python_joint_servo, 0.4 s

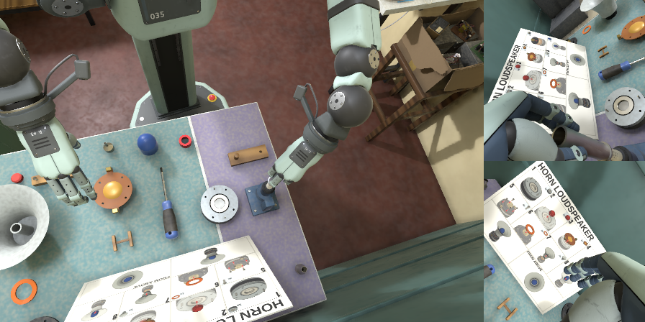R joints 165 -19 -38 115 -43 -18 3, 483 -264 313, 0 0 -100, 100 0 0, 81, tips 13 -10 103, 18 89 104, 3 89 105, -11 90 102. L joints 133 13 22 76 -11 -44 -53, 589 81 234, -3 -1 -100, -42 91 0, 14, tips 12 -25 105, 20 -51 106, 5 -53 105, -9 -36 47. Torso joints 679. Base. Camera 713 -121 807, -28 22 -93, 38 92 10
right.servo_j([2.871, -0.340, -0.665, 2.016, -0.749, -0.307, 0.053])
right.gripper.move(0.081)
right.move_thumb(0.013, -0.010, 0.103)
right.move_index(0.018, 0.089, 0.104)
right.move_middle(0.003, 0.089, 0.105)
right.move_ring(-0.011, 0.090, 0.102)
left.servo_j([2.325, 0.229, 0.389, 1.320, -0.199, -0.765, -0.918])
left.gripper.move(0.014)
left.move_thumb(0.012, -0.025, 0.105)
left.move_index(0.020, -0.051, 0.106)
left.move_middle(0.005, -0.053, 0.105)
left.move_ring(-0.009, -0.036, 0.047)
torso.move(0.679)
base.move(0.000, 0.000, 0.000)

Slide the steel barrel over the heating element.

left.servo_j([2.311, 0.228, 0.384, 1.330, -0.204, -0.743, -0.926])
left.gripper.move(0.000)
left.move_thumb(0.013, -0.038, 0.101)
left.move_index(0.019, -0.044, 0.104)
left.move_middle(0.005, -0.048, 0.103)
